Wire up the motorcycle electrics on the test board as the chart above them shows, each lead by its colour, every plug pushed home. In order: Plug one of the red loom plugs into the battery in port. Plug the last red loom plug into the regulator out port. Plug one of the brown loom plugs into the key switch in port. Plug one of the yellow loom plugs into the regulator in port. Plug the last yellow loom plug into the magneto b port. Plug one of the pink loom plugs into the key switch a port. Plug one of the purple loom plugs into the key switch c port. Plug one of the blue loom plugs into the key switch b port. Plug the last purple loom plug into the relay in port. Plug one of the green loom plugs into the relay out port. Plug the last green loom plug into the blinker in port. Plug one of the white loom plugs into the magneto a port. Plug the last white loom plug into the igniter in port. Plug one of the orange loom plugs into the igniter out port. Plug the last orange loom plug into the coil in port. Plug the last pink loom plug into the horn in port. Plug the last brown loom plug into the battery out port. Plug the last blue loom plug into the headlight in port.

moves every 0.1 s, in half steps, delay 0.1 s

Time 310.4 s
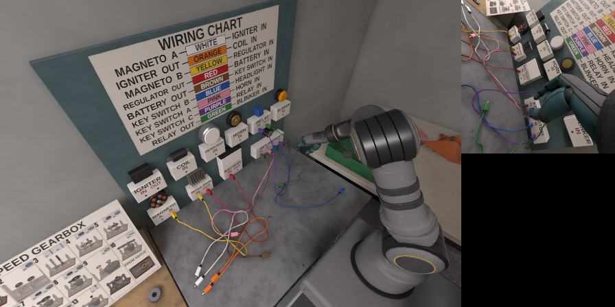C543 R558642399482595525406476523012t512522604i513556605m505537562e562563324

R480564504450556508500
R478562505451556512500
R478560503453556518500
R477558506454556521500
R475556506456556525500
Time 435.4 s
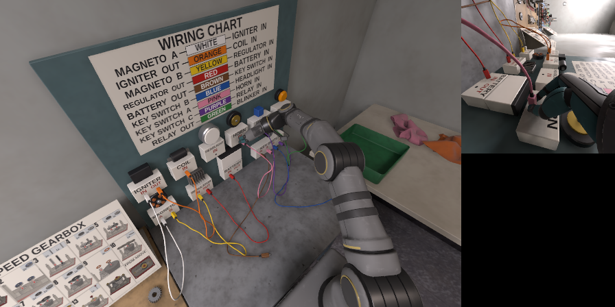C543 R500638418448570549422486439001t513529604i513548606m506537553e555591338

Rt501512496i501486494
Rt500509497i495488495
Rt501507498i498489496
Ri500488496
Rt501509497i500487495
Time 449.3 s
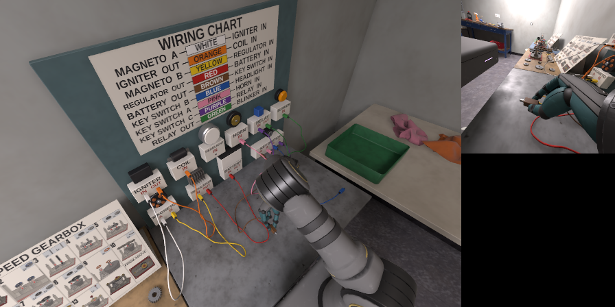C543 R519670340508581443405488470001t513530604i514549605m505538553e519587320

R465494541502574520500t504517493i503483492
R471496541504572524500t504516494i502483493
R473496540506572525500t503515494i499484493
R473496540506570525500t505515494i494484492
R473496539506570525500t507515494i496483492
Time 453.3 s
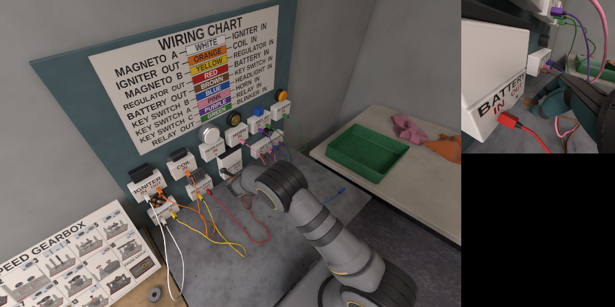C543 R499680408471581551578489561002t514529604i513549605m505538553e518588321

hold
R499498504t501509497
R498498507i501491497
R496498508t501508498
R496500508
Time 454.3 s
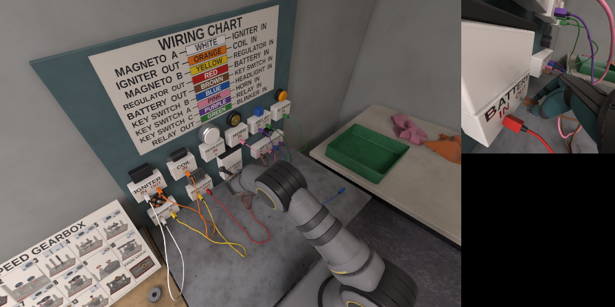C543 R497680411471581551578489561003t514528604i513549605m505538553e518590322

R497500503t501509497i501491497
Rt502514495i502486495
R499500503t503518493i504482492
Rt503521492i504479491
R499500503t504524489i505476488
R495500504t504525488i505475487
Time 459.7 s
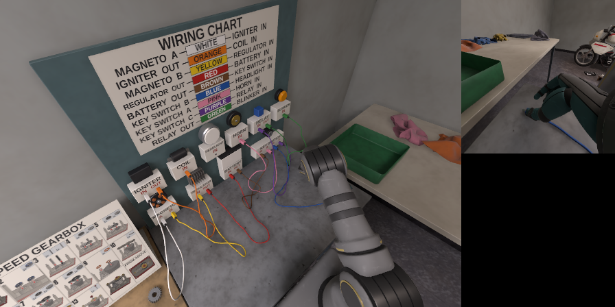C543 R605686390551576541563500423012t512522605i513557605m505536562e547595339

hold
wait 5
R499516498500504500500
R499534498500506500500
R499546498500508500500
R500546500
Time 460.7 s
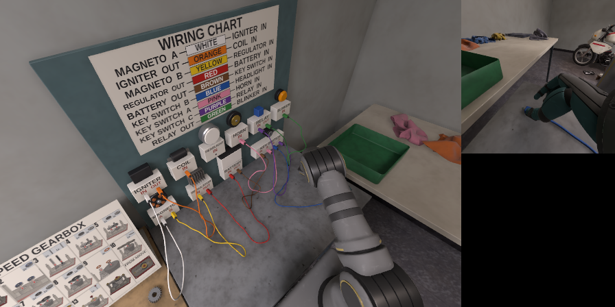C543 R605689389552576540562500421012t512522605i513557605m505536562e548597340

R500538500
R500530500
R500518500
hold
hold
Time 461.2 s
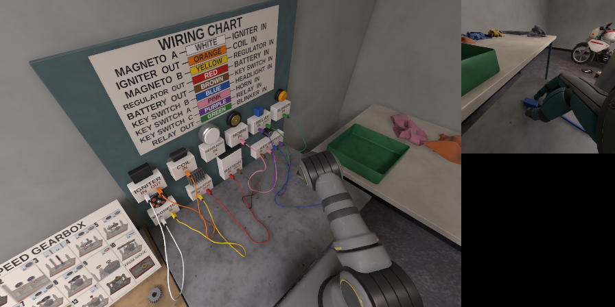C543 R605696389552576540560500420012t513522605i513557605m505536562e548603342

hold
Rt499505500i500496500
hold
Rt499505500i500495500
Rt499505500i500495500
R504500499t499505500i500495500
R511496494500502500500i500494500
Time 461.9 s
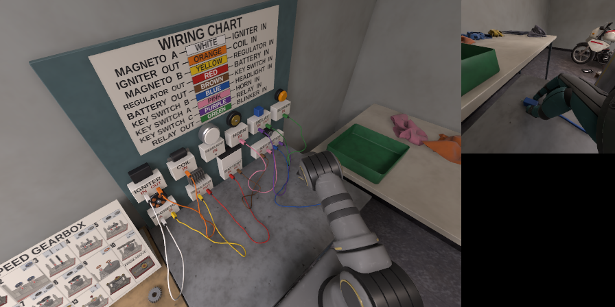C543 R605696389552575540560500420006t514526605i513554606m505536562e548603342

R520490489t499511496i501488496
R530482484t501520492i503481492m500500498
R539476479500504500500t501516494i503486494m500500497e507478496
R547474472500508500500t501508498i501494498
R553474468500512500500m500500497
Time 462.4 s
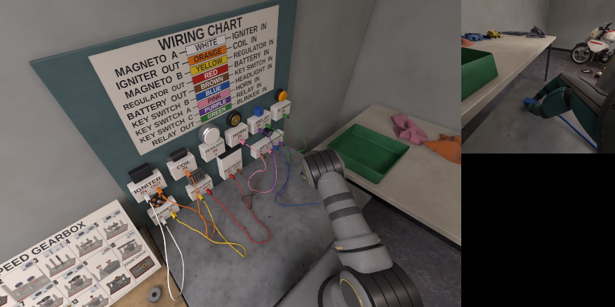C543 R609694387553575539559500420001t513529604i513549605m505536560e550600341

R559474462500514500500t501508497i501493497m500500497
R559472455500514500500
R555468450
R546466449t500510497i501490497m500500497
R534466451t501512496i502488496
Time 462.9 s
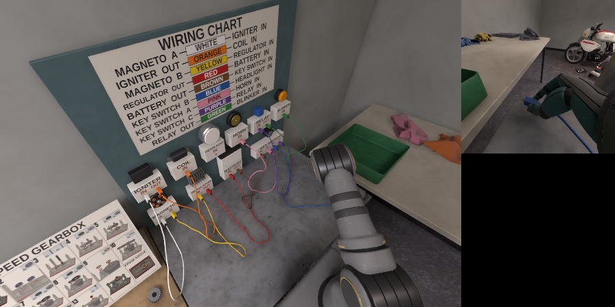C543 R620688379556575535553500415001t514529604i513551605m506536557e554595340

R525468456498498501500i502487496
R517472463m500501498
R510478472
R505486484i502488496
R502494493
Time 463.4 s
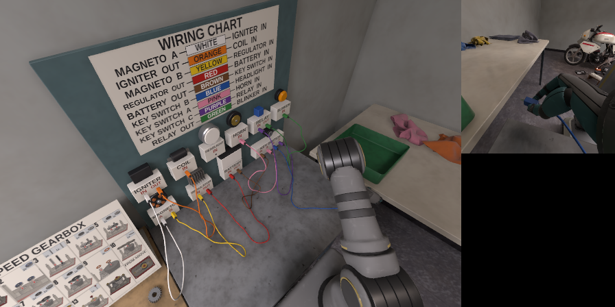C543 R625682370555576535553500415001t513530604i513550605m506537553e554587336

hold
Rt501511496i501489496
Ri501490496
R496498501500498500500t502510497
R481486506500494500500
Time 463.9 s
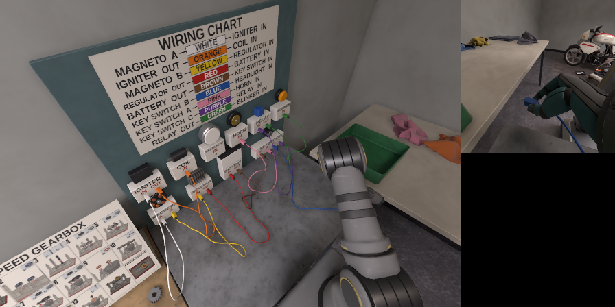C543 R626681369555576534553500415002t513530604i513550605m506537553e554587336

R460470513500488500500t502511496i502489496
R431452521500480500500t501513496i502488496e457458466
R410440526500474500500
R387432529500468500500
R374428527500464500500t501514495i502486495
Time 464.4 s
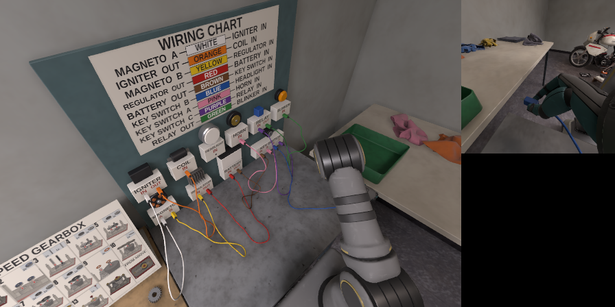C543 R617675372552576540561500421001t514530604i513550605m506537553e549581331

R363430524500458500500t501516494i502484494
R356434518500456500500t501517493i503482493
R350442512500454500500t502519492i504481492
R348446506500454500500t502521491i504479491
R347450502500454500500t502522490i504478489
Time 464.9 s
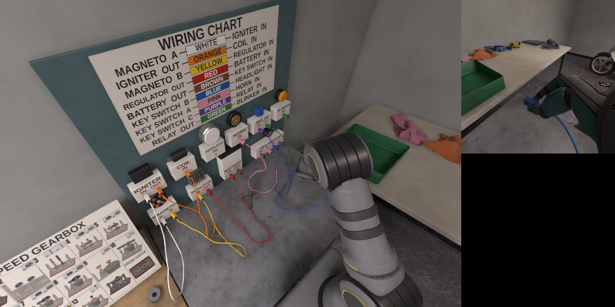C543 R589662377538576553581500441001t514530604i513550605m506537553e541568317

R348452500500454500500i504478490
R347454496499452498500t502521491
R348454493500450500500
R347456490500444500500
R350456484500442500500t502520492i503480491
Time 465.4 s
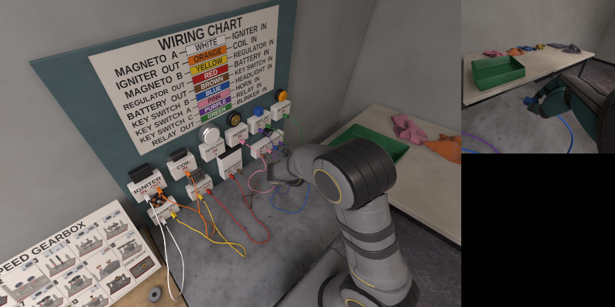C543 R558652378519576562595500470001t514530604i515550605m506537553e539561304

R349456483500438500500
R348458481500436500500t502517493i503483493
R346460488500434500500t501515494i503485494
R344464495501434502500t501513495i502487495
R345468503501436502500t501511496i502489496
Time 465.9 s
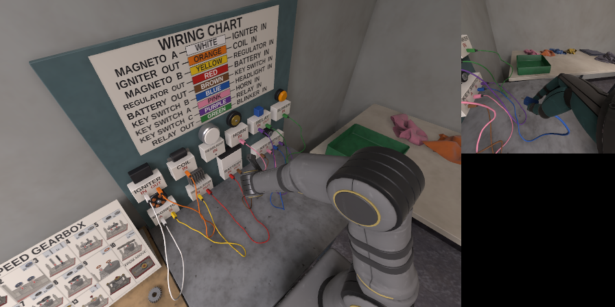C543 R526643375492576565599500512001t514530604i514550605m506537553e541558294

R347474515499438503500t500510497i501490497
R353482538495442510500t501512495i502487495
R365490564491448518500t501516494i502484494
R388496581488460521500t501518493i503482492
R411500586489472518500t502520492i504479491
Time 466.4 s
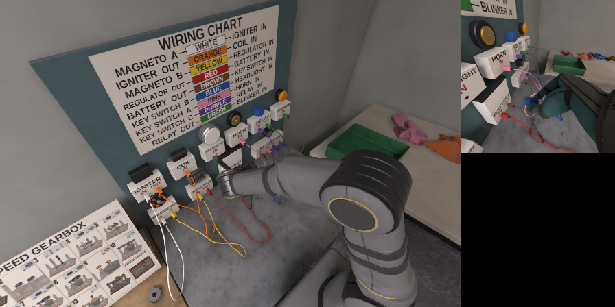C543 R495638379464576554586504552001t514530604i513550605m506537553e538559295

R435502576492484513500t503523490i505477489
R453504562i505477489
R473502540
Rt502523490
R497500509t501520492i504480491
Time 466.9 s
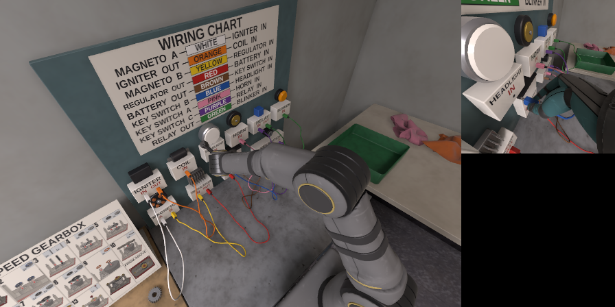C543 R480639392451575545578514561001t515530604i513550605m506537553e532565304

Rt500513495i502486495
Rt500509497i502491497
Rt500508497
hold
hold
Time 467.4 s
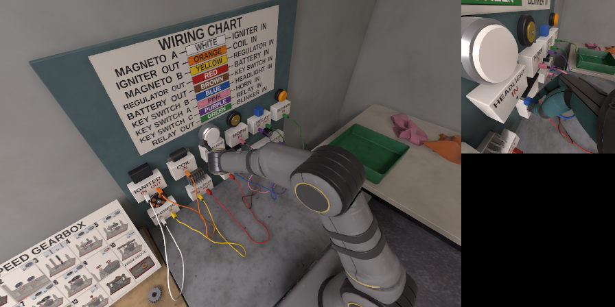C543 R480639394451575545578514562002t514530604i514550605m506537553e531565305

R503500501
Rt501511497i501489496
Ri501488496
hold
Rt502512496
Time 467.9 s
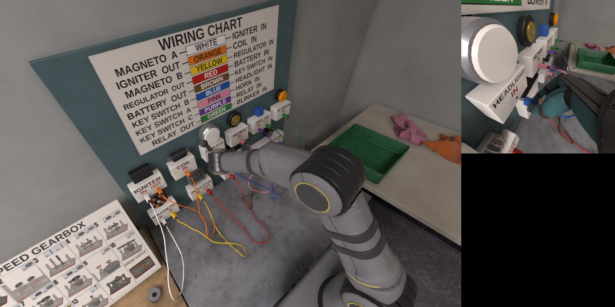C543 R480639394451575545578514561002t514529604i513550605m506537553e531565305

hold
Rt502510496i502490496
Rt501510497
Rt501509497i502490497
Rt501510497
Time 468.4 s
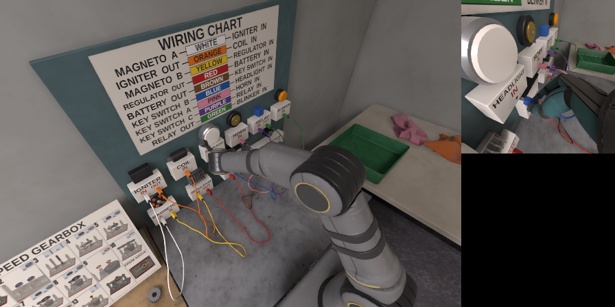C543 R480639394451575545578514561002t514529604i513550605m506537553e531565305

Rt501512496i501488496
R499498503497500497500
R497498505489498493500t501511497i502489496
R496498508489498491500t501510497
R494498508
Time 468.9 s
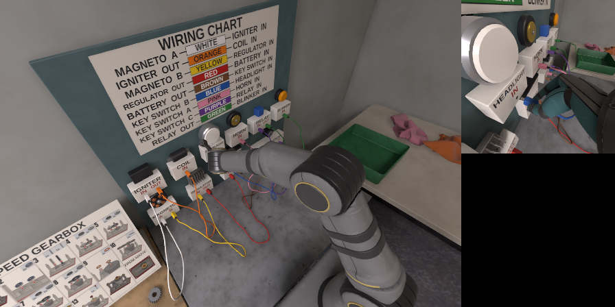C543 R480639394452576544578514561002t514530604i513550605m506537553e531565305

R494498508i501490497
R492498509497500499500t501510497
R495500510i501491497
R495500510t501509497
Ri501491497
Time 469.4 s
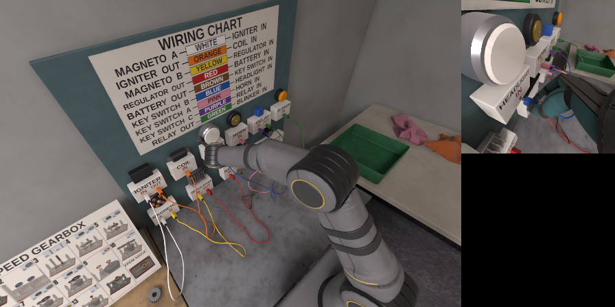C543 R478639395454579540578514561002t514529604i513550606m506537553e531567308

R497498505t502508498i501492497
Rt502510497i501490496
Rt503512496i502488495
Rt503515494i503486494
R499500503t503519492i503482492
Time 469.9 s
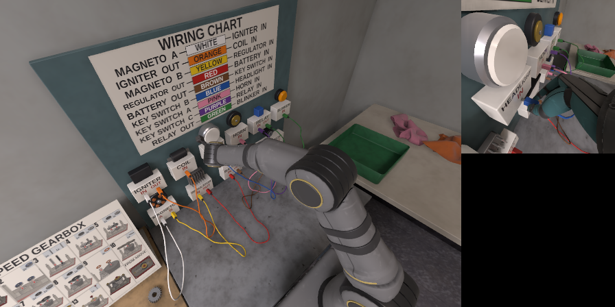C543 R478639396454579540578514561002t513529604i513550605m506537553e530568308

Rt504524489i504477489
R494500506t504526488i504474487
R490498508t504526487
R486498509i505474487
R482498510t505525488
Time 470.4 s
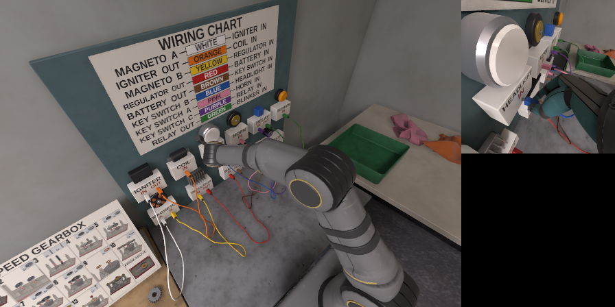C543 R478639396454579540578514561000t513531604i514550605m506537553e530568308

R483498512t505523489i504474487
R482498515i505475488
R484500514t506522491i505476489
Rt505521491i504477489
Rt506520491
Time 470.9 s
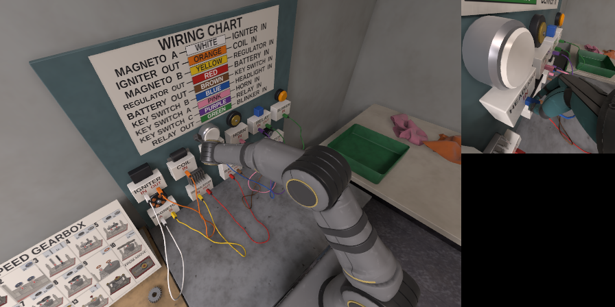C543 R476638397455580540578514561000t512531604i513551605m506537553e529569310

Rt506519492i504478490
Rt506518492
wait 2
R497500503t504513495i502484494
R504498499t501504499i500495499
R510492492t500499500i500501500
R516482486t500499500
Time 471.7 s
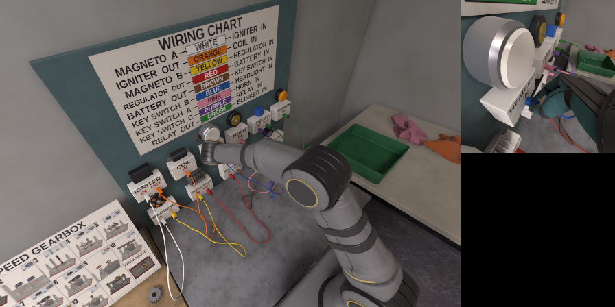C543 R476638397454580540578514561001t512531604i513552606m506537553e529569310

R527466474t500498500i501502500
R540454462t500498500i500502500
R548450448t500494500i500504500m500500502
R554454440t500494500m500500505
R549468437m500498506
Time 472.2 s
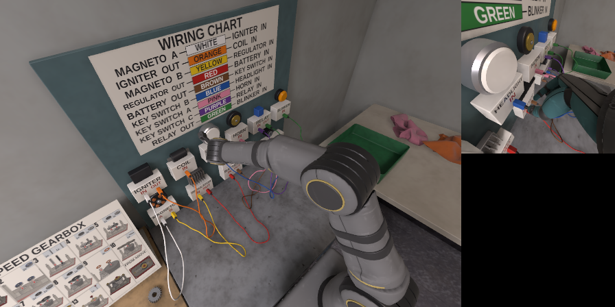C543 R482631391454579540578514561008t512526604i513556606m506537554e535563304

R540484443t501497501m500499506
R525496460m500500505
Rm500500502
R504502494m500500502
hold
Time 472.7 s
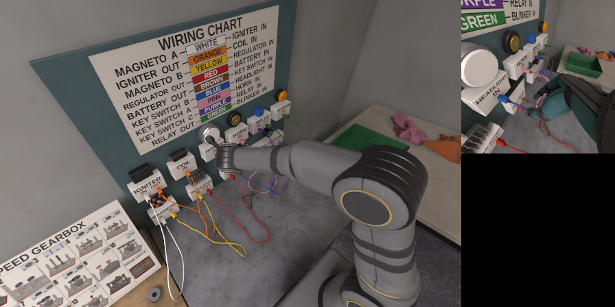C543 R489628381454579540578514561012t513522605i513557606m506536561e543557295

hold
R507486489496500493500t500498500i500501500
R513470477489498485500t500492500i500507500
R520456466482498477500t500488500i500511500
R523452461475498470500i499510500
R523452461470498466500
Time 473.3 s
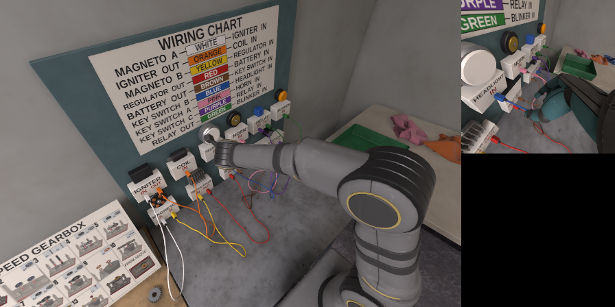C543 R490625378459584536578512561021t513516605i513563606m506536562e544557293

R520452460467496465500
R518454460467496463500
R518454460468496462500
R519454462469496464500
R519454462472496467500
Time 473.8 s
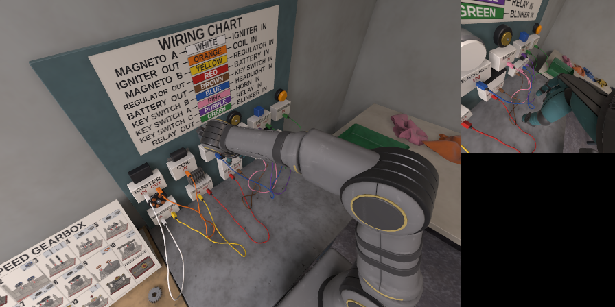C543 R495616369480597516579506561029t513510605i512569606m506536562e544557293

R520458464476498472500
R517464469482498477500
R512476479
R507486489
hold
